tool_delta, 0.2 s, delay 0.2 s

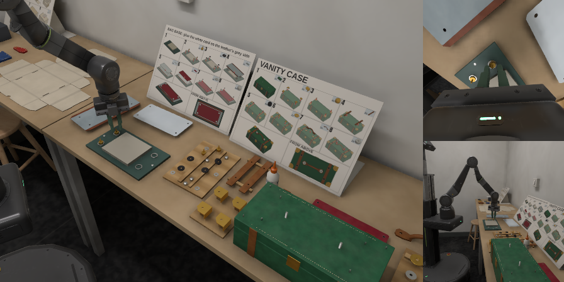R -338 790 1037, 0 100 0, 95 0 32, 16. Base. Camera 834, 0 64 77, 100 0 0

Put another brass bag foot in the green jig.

R452562484500500507500
